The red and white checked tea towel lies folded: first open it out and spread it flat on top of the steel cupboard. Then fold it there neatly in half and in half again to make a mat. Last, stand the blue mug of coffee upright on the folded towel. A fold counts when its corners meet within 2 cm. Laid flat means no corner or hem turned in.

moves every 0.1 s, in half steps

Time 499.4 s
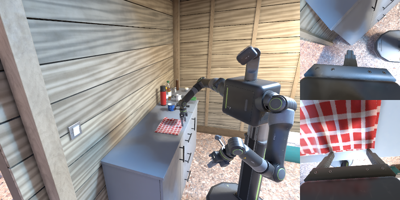C519 R575703635507600496540501591104e626605660 L573667440459583536589529534000e651668428

R506472500500502500500
R505468506500506500500
R500472524503514500500
R498478542503524500500
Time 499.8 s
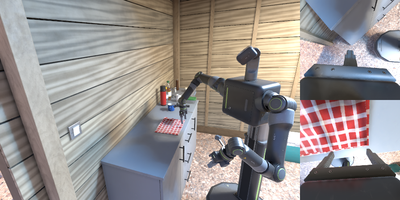C519 R575697639507600496548500588104e620592660 L573667440459583537589529534000e651668428

R494482554504530502500
R493484558504532502500
R494484556504528502500
R496484549504522502500
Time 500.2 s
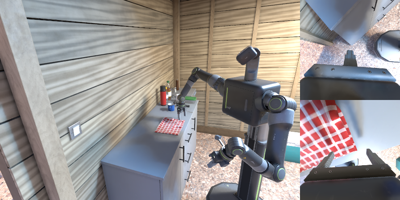C519 R573694651505600498566498575104e612580658 L573667440459583536589529534000e651668428

R500488527501512501500
R502494509
R503496500
hold
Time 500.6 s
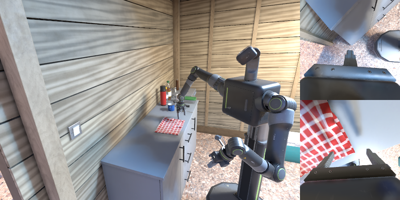C519 R573694654504600498569499573104e609577656 L573667440459583536589529534000e651668428

R501494504501500499506
R490486528502502496500
R477474555500504492500
R469464579501508486500
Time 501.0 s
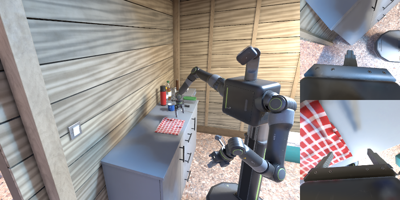C519 R568690663509600498570494571110e610578657 L573667440459583537589529534000e651668428

R469454590504514483500
R486444583508518488500
R501436572513520494500
R499442579524520503500
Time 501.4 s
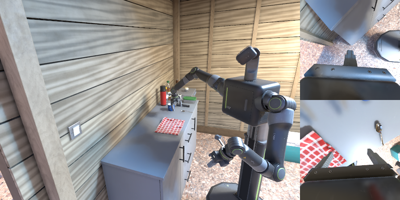C519 R565680679517599502577486562110e608579656 L573667441459583536589529534000e651668427

R488456597533522513500
R480472607540520520500
R479482605546518524500
R479486599547516528500
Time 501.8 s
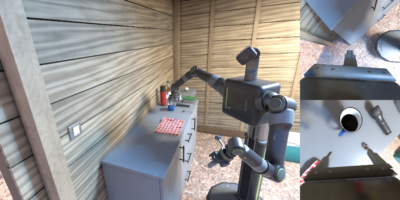C519 R560673705505595532589482541110e607576656 L573667440459583536589529534000e652668427

R477486594546512534500
R477486585543508536500
R481486577539504537500
R484488566529500533500
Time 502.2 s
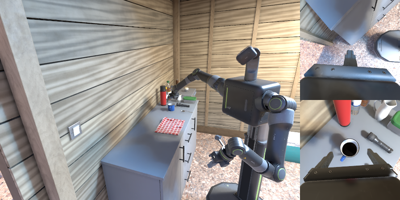C519 R555671723484579559595495532110e613583658 L573667440459583537589529534000e652668427

R486492553517500522500
R493496534511500512500
R499498511
hold
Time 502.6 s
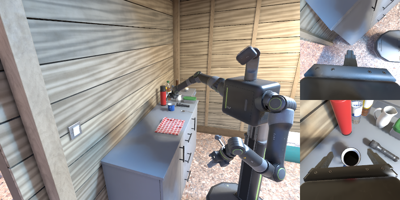C519 R553670730479574564595500532110e616590660 L573667440459583536589529534000e652668427

R503498497
hold
hold
R503502497 L503504500
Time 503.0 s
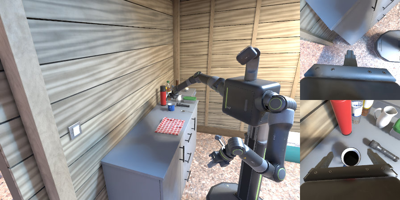C519 R553670730478574564595500532110e616591660 L573667440459583536589529534000e652668427

R503516497e500522500 L503518500e498520504
R503528497e499536499 L503532497e496536501
R501532499e497538500 L503534497e496538498
R501522499e500528500 L501524499e496528501
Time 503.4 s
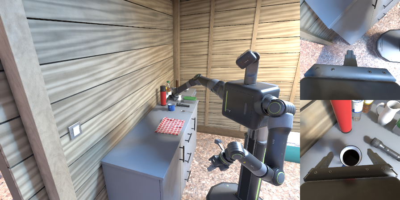C519 R553676730478574564595500532110e616597660 L573673440459583536589529534000e652674427

hold
hold
hold
hold
